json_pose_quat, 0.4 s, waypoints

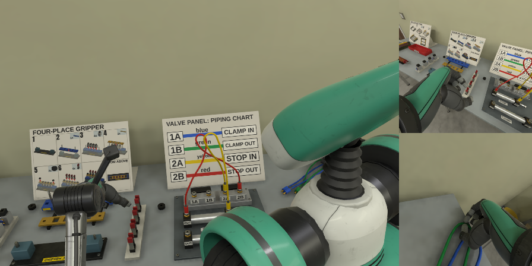R 513 -684 856, 27 6 -96, 23 -97 0, 0, tips 18 35 107, 19 54 109, 6 43 75, -10 40 66, -21 39 59. L 397 292 1192, 16 -62 -77, -97 -25 0, 14, tips 15 -26 124, 15 -67 125, 6 -43 74, -10 -40 66, -22 -40 59. Base. Camera -236 436 1673, 76 -46 -45, -54 -84 -6
{"right": {"position": [0.513, -0.684, 0.856], "rotation": [0.015, -0.984, -0.116, -0.138], "gripper": 0.000, "thumb": [0.018, 0.035, 0.107], "index": [0.019, 0.054, 0.109], "middle": [0.006, 0.043, 0.075], "ring": [-0.010, 0.040, 0.066], "little": [-0.021, 0.039, 0.059]}, "left": {"position": [0.397, 0.292, 1.192], "rotation": [0.208, 0.744, -0.574, 0.271], "gripper": 0.014, "thumb": [0.015, -0.026, 0.124], "index": [0.015, -0.067, 0.125], "middle": [0.006, -0.043, 0.074], "ring": [-0.010, -0.040, 0.066], "little": [-0.022, -0.040, 0.059]}, "base": [0.000, 0.000, 0.000]}

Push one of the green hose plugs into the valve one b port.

{"right": {"position": [0.514, -0.685, 0.854], "rotation": [0.016, -0.984, -0.110, -0.138], "thumb": [0.018, 0.037, 0.105], "index": [0.020, 0.049, 0.107], "middle": [0.007, 0.044, 0.074]}, "left": {"position": [0.398, 0.291, 1.193], "rotation": [0.208, 0.744, -0.575, 0.270], "thumb": [0.016, -0.027, 0.124], "middle": [0.006, -0.043, 0.073], "ring": [-0.010, -0.041, 0.065], "little": [-0.021, -0.039, 0.059]}}
